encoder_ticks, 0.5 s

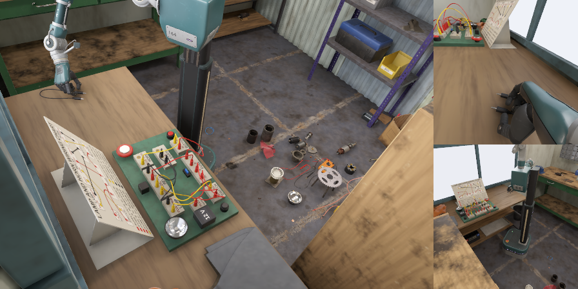R joints 20 93 -78 94 -2 33 89, 293 -392 788, -17 42 -89, 93 38 0, 8, tips 17 31 107, 18 64 108, 6 43 74, -10 40 66, -21 39 60. Torso joints 727. Base. Camera 1112 546 1791, -64 -19 -74, -43 89 14
2276,3109,1162,3116,2030,2429,3064,8,17,31,107,18,64,108,6,43,74,-10,40,66,-21,39,60,727,0,0,2048

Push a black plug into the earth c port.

2271,3087,1159,3094,2033,2432,3053,8,17,30,107,18,64,108,6,44,73,-10,40,66,-21,39,60,727,0,0,2048
